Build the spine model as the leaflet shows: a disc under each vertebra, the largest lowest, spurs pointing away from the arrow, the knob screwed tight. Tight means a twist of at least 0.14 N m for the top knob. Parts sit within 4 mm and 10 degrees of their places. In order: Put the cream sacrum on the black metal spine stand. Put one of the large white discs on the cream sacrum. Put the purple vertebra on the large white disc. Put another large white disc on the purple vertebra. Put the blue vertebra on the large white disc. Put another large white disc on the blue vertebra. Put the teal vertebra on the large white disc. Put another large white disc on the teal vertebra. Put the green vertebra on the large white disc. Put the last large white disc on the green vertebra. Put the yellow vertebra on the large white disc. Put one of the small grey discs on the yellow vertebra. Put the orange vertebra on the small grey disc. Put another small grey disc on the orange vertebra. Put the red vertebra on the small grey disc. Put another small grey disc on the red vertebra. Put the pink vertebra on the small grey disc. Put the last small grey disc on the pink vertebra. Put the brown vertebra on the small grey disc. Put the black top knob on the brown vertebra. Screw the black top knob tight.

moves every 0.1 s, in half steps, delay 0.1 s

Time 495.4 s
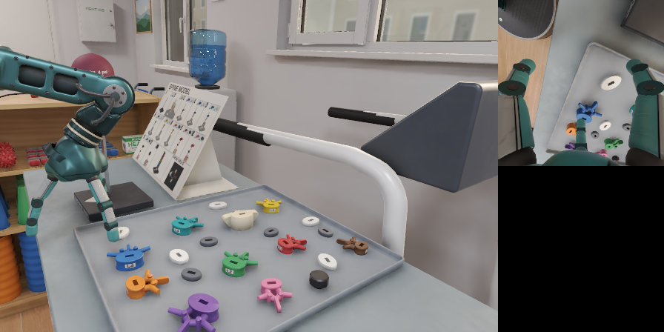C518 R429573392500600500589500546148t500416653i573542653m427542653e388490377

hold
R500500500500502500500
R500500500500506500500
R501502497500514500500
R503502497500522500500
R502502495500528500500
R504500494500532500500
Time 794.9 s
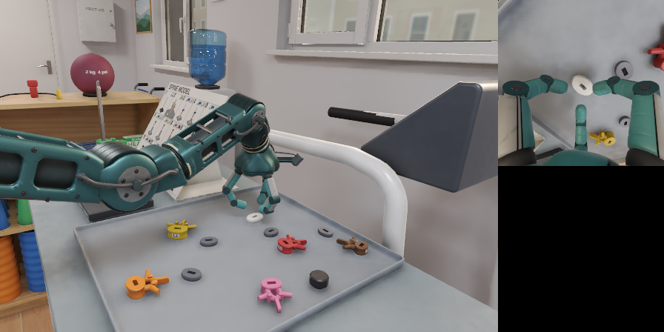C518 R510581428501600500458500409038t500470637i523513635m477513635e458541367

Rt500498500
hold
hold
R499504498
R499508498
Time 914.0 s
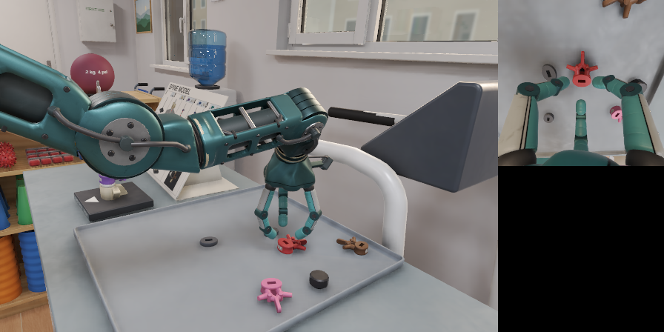C518 R524575396501600500503500400043t500470652i526515652m474515652e466520346

R502510499
R500512500
R500512500
R500512500
R500512500
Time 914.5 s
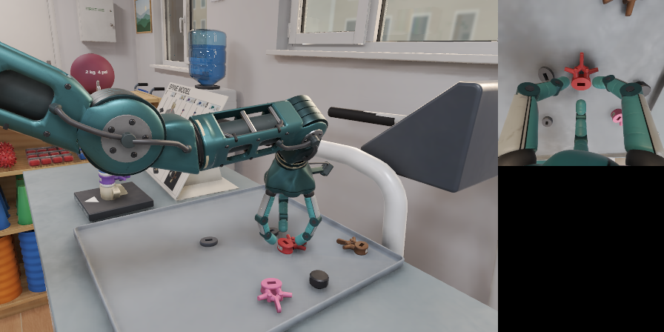C518 R524578396500600500502500400043t500470652i526515652m474515652e467519346

R500512500
R500512500
R500512500
R500510500
R499510498
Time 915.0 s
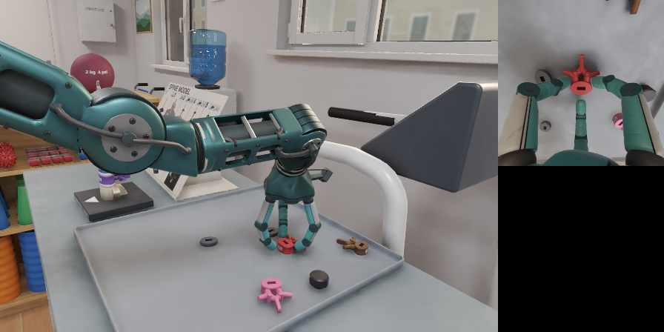C518 R524582396500600500502500400043t500470652i526515652m474515652e467518346

R500510500
R500508500
hold
R500500500
hold
Rt500502500i499499500m501499500
Rt500505500i496498500m504498500
hold
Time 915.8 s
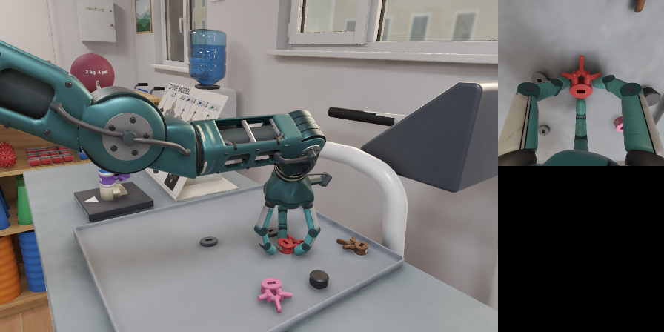C518 R524584396500600500502500400042t500470652i526515652m474515652e467518346

Rt500505500i496498500m504498500
Rt500505500i496498500m504498500
Rt500505500i496498500m504498500
Rt500499500i500500499m504498500
Rt500499499i500500499m504498500
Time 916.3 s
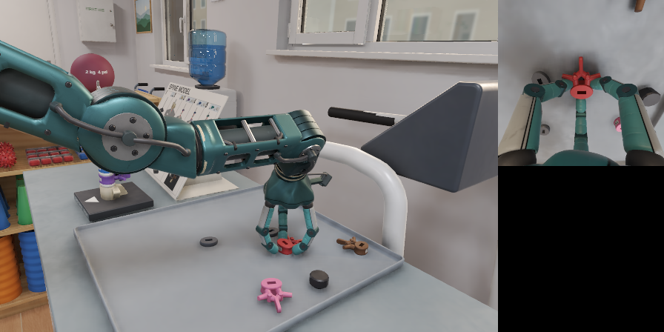C518 R524583396500600500502500400031t500477653i522513653m480512652e467518346

Rm504498500
Rm504498500
Rm501500500
Rt500504499i495497499m504498498
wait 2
Rm504498498
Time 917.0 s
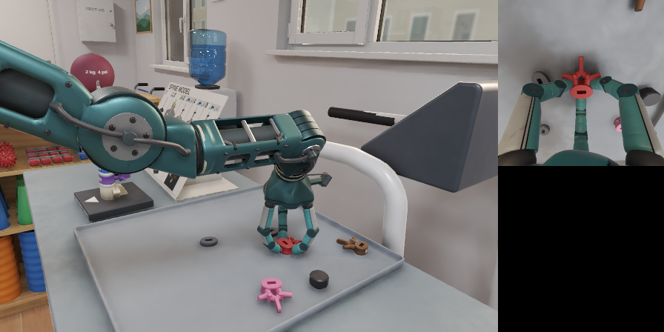C518 R524584396500600500502500400028t500476652i521512652m484509652e467518346

Ri496498498
hold
hold
R500496500
R500486500e502484499
R500472500e502468499
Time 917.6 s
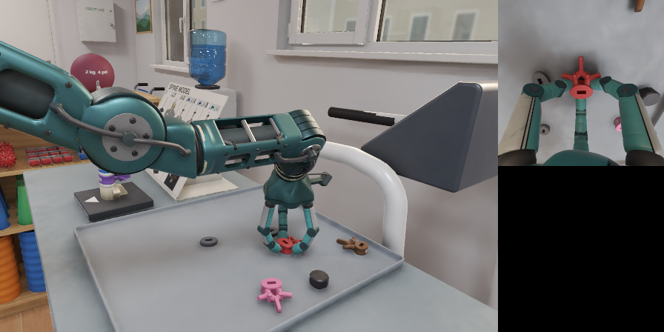C518 R524583396500600500502500400028t500476652i521512652m484509652e467518346

R500458500e502456499
R500450500e500456500
R500444500e500458500
R500446500e500458500
R500454500e500456500
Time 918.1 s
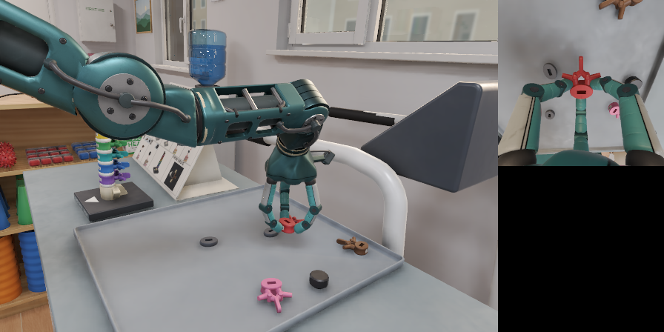C518 R524571396500600500502500400028t500476652i521512652m484509652e467508346

R499458498501500502500e500456500
R500458500e500458500
R500460500e500462500
R500464500e498464501
R500464500e498464501
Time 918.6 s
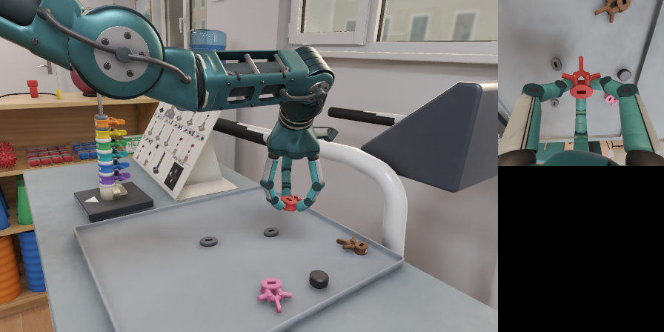C518 R524560396500600500502500400028t500476652i521512652m484509652e467497346

R500466500e498464501
R500464500e498464501
R500462500e498464501
R500464500e498464501
R500466500e498464501
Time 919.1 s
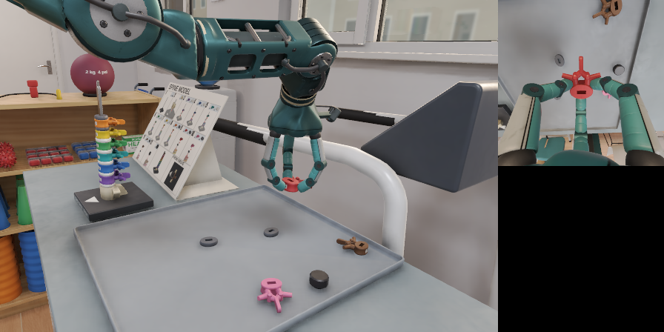C518 R524550396500600500502500400028t500476652i521512652m484509652e467488346

R500466500e498464501
R500466500e498462501
R500476500e500458500
R500488500e500474500
Re498492501
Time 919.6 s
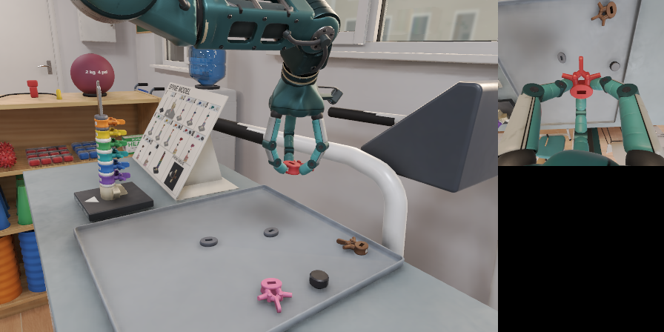C518 R524542396500600500502500400028t500476652i521512652m484509652e467478346

hold
hold
R491494504
R479490508
R460488518
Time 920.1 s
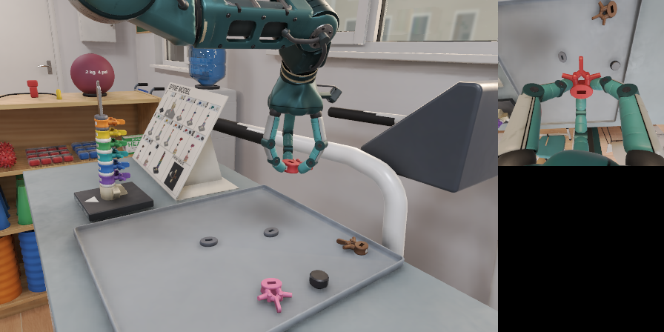C518 R523542396500600500502500400028t500476652i521512652m484509652e467478346

R442488526
R425488535500498500500
R416486538
R412484540500496500500
R412482540i495499499m503498499
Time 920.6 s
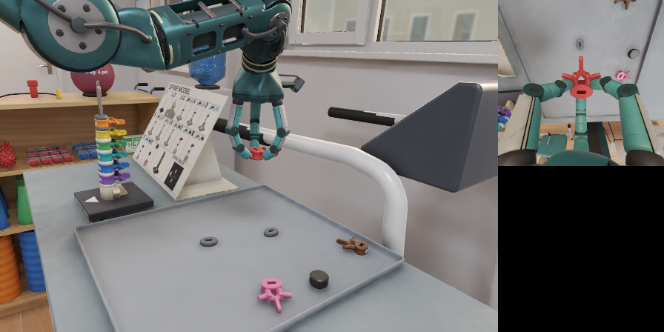C518 R506538404500600500503500400028t500476652i521512652m484509652e455491348

R412478540i495499499
R414474537500498500500i495499499
R415472536i495499498
R417470536498498501500i495499498
R418466538498496501500i495499498
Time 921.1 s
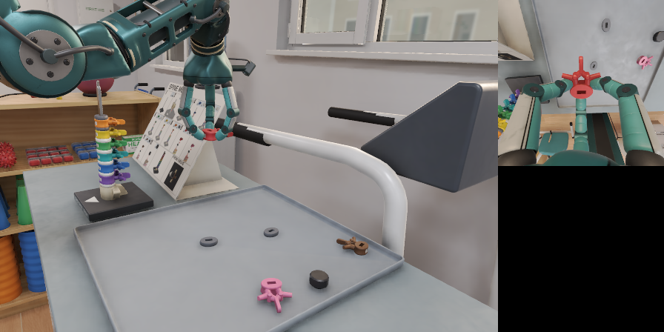C518 R483532414501600501505501400028t500476652i521512652m484509652e442499351

R415464536i496499499
R415462536501498502500i496499499
R416462538501498502500i496499499
R418460538500498500500i495499498
R420458537500496500500i495499498
